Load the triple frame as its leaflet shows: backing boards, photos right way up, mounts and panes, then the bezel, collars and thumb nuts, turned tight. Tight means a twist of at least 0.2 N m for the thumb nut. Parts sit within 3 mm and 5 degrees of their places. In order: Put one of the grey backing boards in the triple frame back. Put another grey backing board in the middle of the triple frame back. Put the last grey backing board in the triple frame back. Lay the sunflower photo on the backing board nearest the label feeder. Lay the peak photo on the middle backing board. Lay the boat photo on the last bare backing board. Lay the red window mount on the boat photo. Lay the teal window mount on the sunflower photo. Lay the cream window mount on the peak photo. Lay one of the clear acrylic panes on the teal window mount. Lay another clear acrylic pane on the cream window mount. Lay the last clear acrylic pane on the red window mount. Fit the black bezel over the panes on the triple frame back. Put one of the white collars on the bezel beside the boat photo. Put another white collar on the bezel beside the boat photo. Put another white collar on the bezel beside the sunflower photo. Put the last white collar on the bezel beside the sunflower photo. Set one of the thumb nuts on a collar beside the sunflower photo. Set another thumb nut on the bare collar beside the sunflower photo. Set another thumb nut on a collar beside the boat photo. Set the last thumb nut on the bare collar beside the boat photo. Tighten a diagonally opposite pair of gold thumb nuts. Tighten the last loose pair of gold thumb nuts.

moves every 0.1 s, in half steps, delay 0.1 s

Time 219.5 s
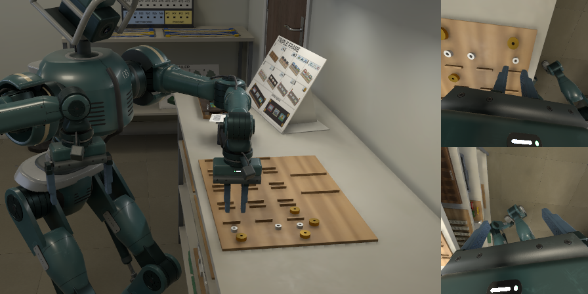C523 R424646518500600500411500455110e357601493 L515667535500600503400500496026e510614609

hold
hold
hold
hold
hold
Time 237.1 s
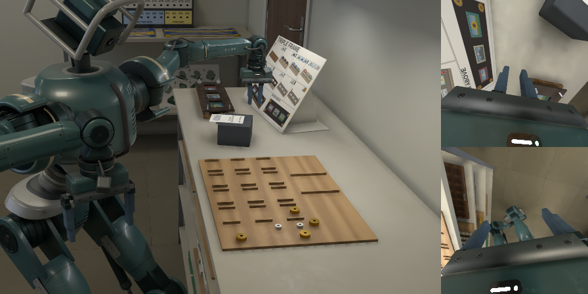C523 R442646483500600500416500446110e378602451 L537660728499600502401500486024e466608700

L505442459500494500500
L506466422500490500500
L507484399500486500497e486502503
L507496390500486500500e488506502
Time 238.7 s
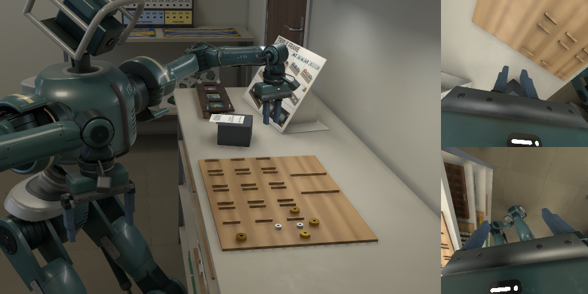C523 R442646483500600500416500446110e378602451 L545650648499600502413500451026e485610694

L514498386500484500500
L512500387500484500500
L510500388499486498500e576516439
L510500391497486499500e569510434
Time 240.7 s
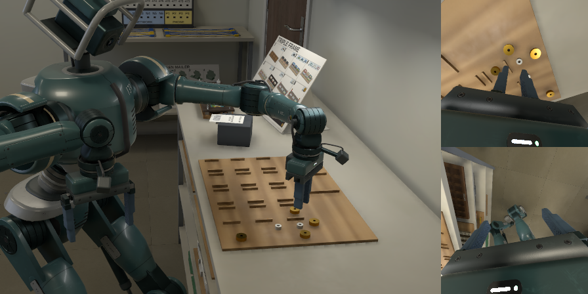C523 R442646483500600500416500446110e378601451 L555666543498600501446500416026e528617612

L500534500
hold
hold
hold
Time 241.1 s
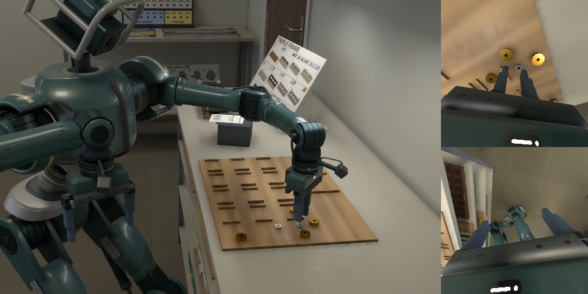C523 R442646483500600500416500446110e378601451 L555672542498600501446500416026e528621612

hold
hold
L501500502
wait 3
L498510492500500500503
L496518484
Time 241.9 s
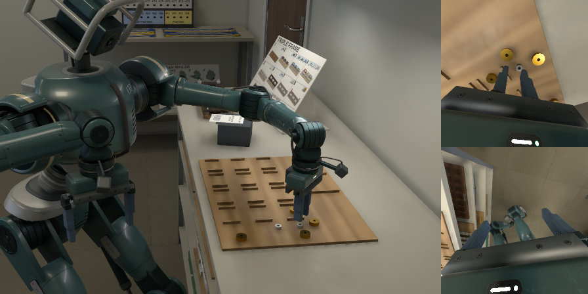C523 R442646483500600500416500446110e378601451 L555672543498600501446500416026e528621612

L497522486500500500495
L498520492
L499514498
L497508499
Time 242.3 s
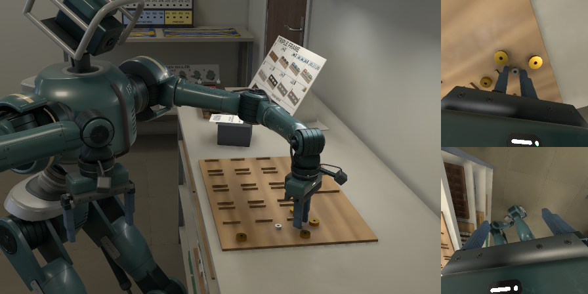C523 R442646483500600500416500446110e378601451 L555676540498600501447500416024e528622610

L500504500
L500502500
hold
L500500500500500500484
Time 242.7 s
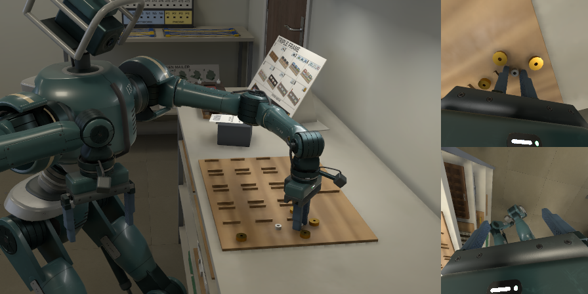C523 R442646483500600500416500446110e378601451 L555677540498600501447500415024e527623610

hold
L500500500
hold
hold
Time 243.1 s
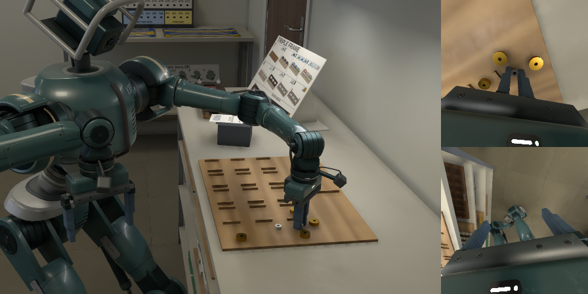C523 R442646483500600500416500446110e378601451 L555677540498600501447500415015e527623610

hold
L498468501
L496434502
L496406514
L495400530
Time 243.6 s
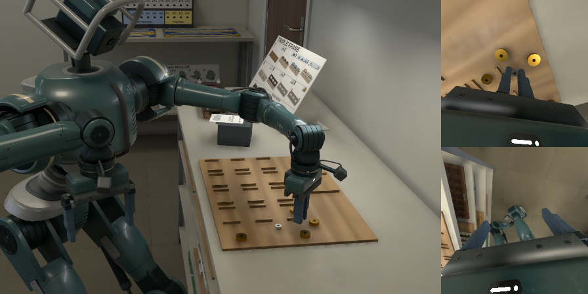C523 R442646483500600500416500446110e378601451 L554670540498600501447500415015e528620610

L493404554
L488418575e504456575
L479444593e500462593
L473466603e494476603
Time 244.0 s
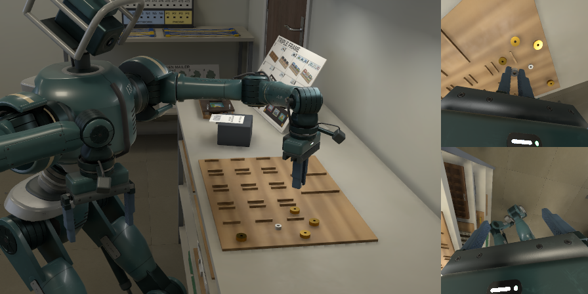C523 R442646483500600500416500446110e378601451 L553651550499600501447500416015e529611620

L472486608e488502609
L473494610e481508608
L475504611e472510605
L475506611e464510603
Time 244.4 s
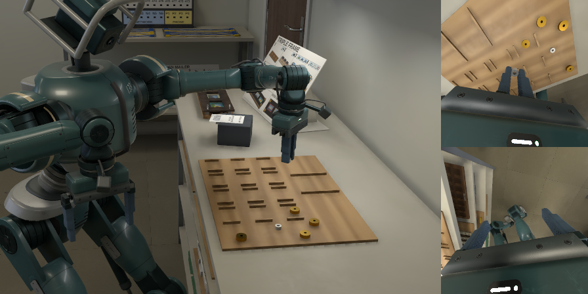C523 R442646483500600500416500446110e378601451 L548646573499600500447500416015e527609642

L475504611e455508603
L476506612e447508601
L480506606
L480504606
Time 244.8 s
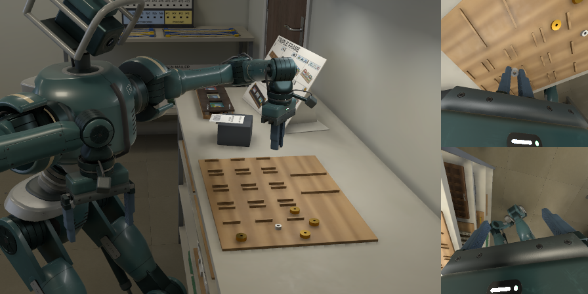C523 R442646483500600500416500446110e378602451 L543647596499600501447500415015e519611664

L476500604
L472498604
L471498606
L474500609
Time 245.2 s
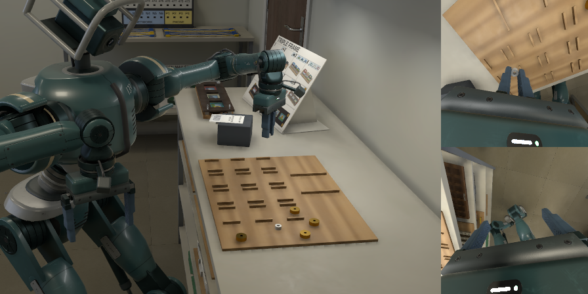C523 R442646483500600500416500446110e378601451 L538647618498600501446500416015e504612681

L475502611
L477502610
L475500606
L472500605
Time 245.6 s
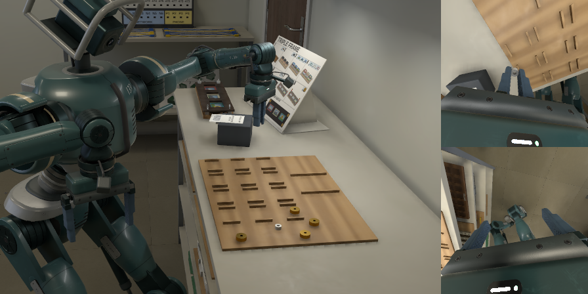C523 R442646483500600500416500446110e378602451 L533647641498600501446500416015e485613694

L472502608e403484527
L472504613e399464520
L474500613e404450511
L475496611e416462504
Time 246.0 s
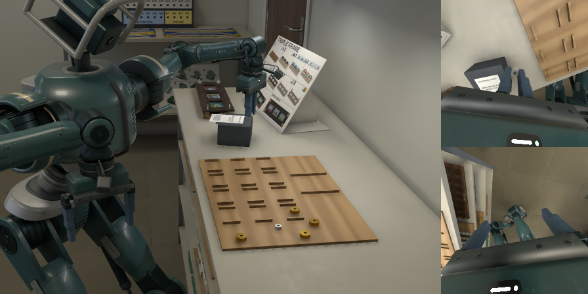C523 R442646483500600500416500446110e378601451 L528648664498600501447499415015e465609701

L478494612e435484501
L477498610
L474500612
L471500611
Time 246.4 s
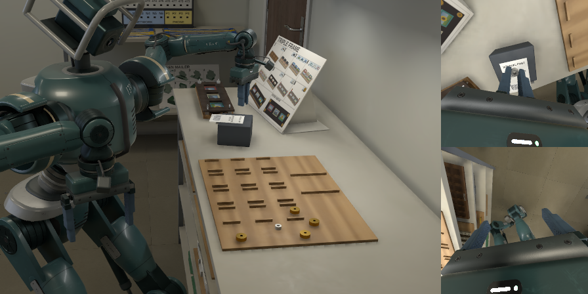C523 R442646483500600500416500446110e378601451 L523647687498600500447499416015e450604701

L471500611
L473502610e478504498
L473502607e491508500
L473502603
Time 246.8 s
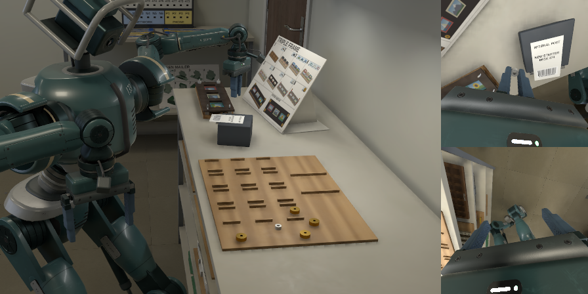C523 R442646483500600500416500446110e378601451 L517647711498600500447499416015e444604701

L477504596
L481508592
L486520576
L486534559
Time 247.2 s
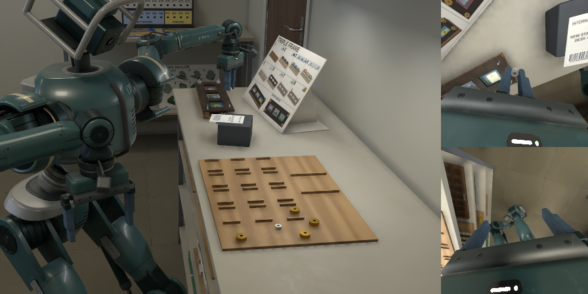C523 R442646483500600500416500446110e378601451 L513648731498600500447499415015e445604701

L489548540
L495558528
L499560514
L501552506e501524502
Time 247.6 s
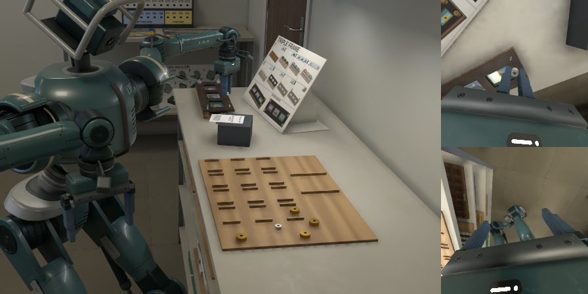C523 R442646483500600500416500446110e378601451 L510657741498600501447500416015e446607701

L500530500
hold
L500500500
hold
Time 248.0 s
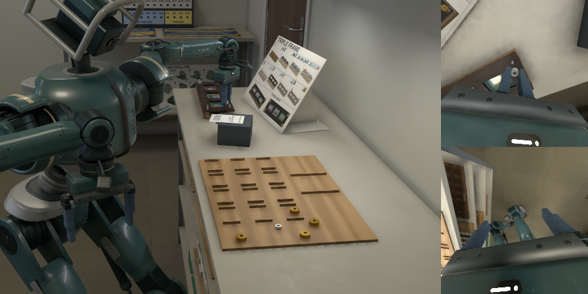C523 R442646483500600500416500446110e378602451 L510664742498600501446500416015e446610702

L503500501
L513500500
L524500498
L520504499
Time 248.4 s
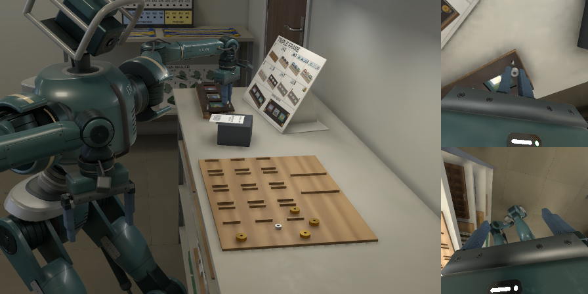C523 R442646483500600500416500446110e378602451 L511664742498600501447500415015e447610702

L507504501
L499506503
L498506501
L500508500
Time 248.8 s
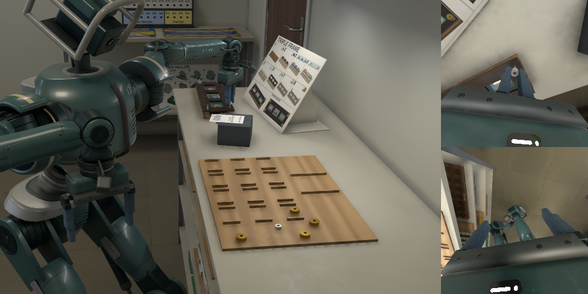C523 R442646483500600500416500446110e378602451 L514665742498600501447500415015e450610702

L500506500
L500504500
hold
hold
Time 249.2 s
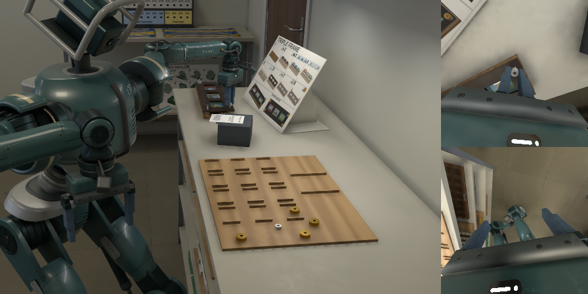C523 R442646483500600500416500446110e378602451 L514666742498600501447500415015e450610702

hold
L500512500
L500524500500500500515
L500520500500500500509
hold
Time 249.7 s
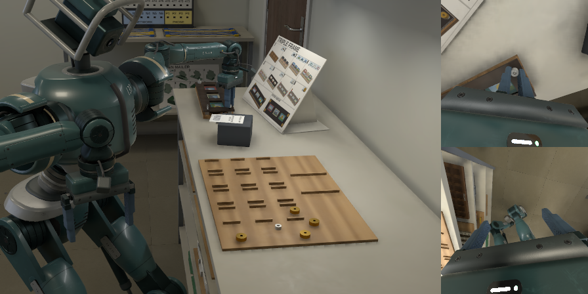C523 R442646483500600500416500446110e378602451 L514669742498600501447500415016e450611702

L500500500
L500494500
L500468500
L498438496e497484499
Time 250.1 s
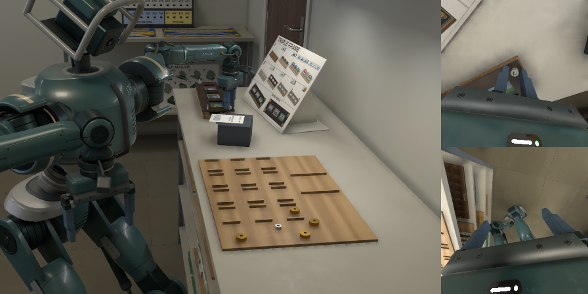C523 R442646483500600500416500446110e378602451 L514669742498600501447500415024e450611702

L499418478e493478499
L504416452500500500505
L508436421
L512462399
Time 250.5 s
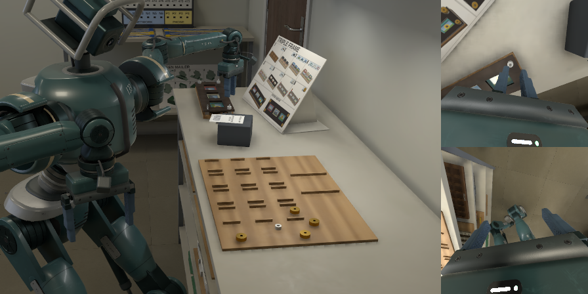C523 R442646483500600500416500446110e378601451 L514654737498600501447500416028e448606701

L517486387498500501497e478502498
L520496385
L523500386
L522502384
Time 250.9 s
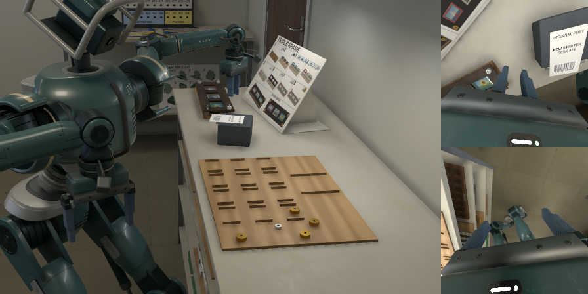C523 R442646483500600500416500446110e378601451 L517649715498600502446500416026e443605701

L520502380e517504502
L519500379e524504503
L519500379e536506503
L519502383
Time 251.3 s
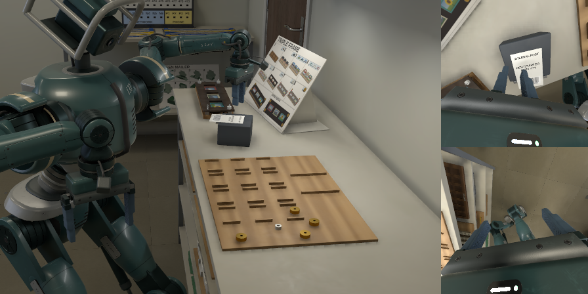C523 R442646483500600500416500446110e378601451 L520649691498600502446500416026e447605701

L518504386
L518502386
L519498383
L518496381
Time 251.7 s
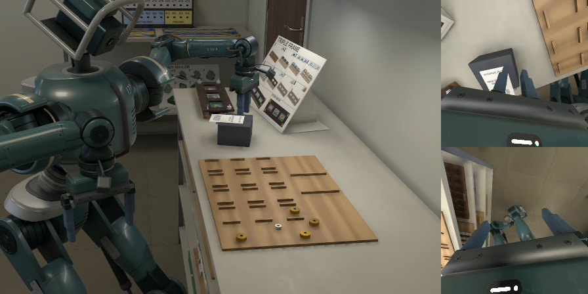C523 R442646483500600500416500446110e378602451 L524649667498600501447500415026e458605701

L517498384e597520482
L517498384
L518498386
L518500389
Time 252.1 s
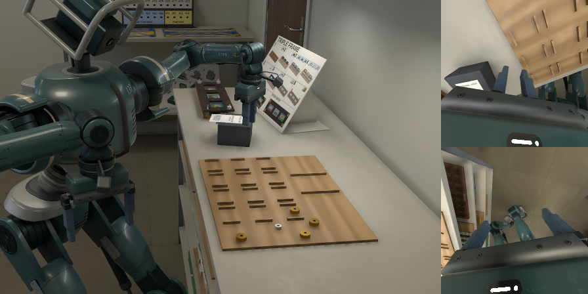C523 R442646483500600500416500446110e378601451 L527649642498600501446500416026e479608697

L517500387
L517502387
L517502384
L516502382
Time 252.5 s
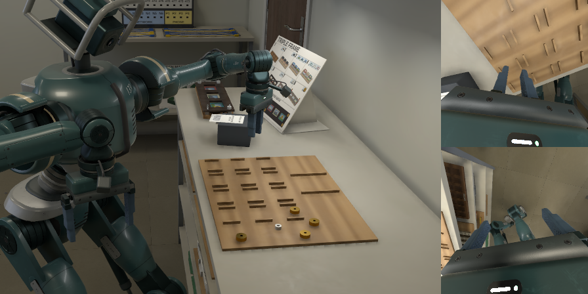C523 R442646483500600500416500446110e378601451 L530649618498600501447500416026e502614684

L519502379e584514398
L521500378e571492396
L519500379e560472400
Re500504500 L516504381e547464402
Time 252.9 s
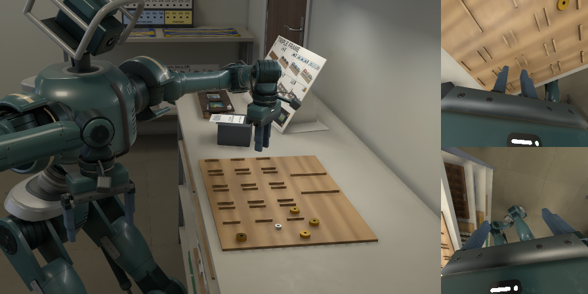C523 R442646483500600500416500446110e378601451 L534649593497600501447500415026e519617662

L512504387e536474406
L511500390
L512500387
L515502388
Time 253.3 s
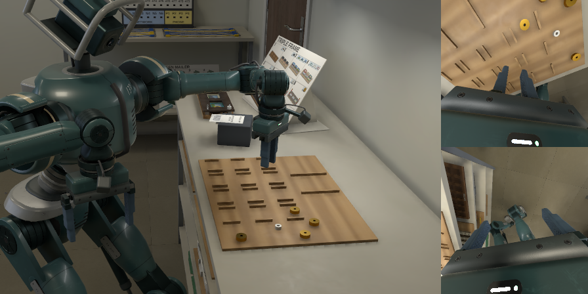C523 R442646483500600500416500446110e378602451 L536649569498600501447500415026e528612640

L515514392
L515532401
L513564423
L511586444
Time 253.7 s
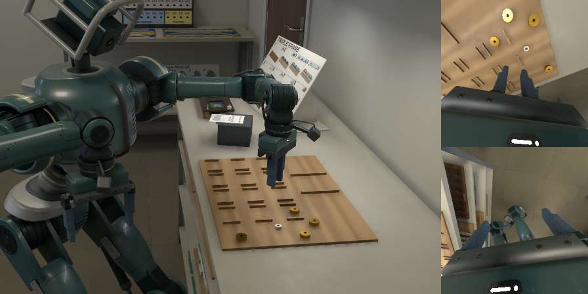C523 R442646483500600500416500446110e378602451 L539652546497600501447500415026e529612618

L508586473
L506568490
L504540500
hold
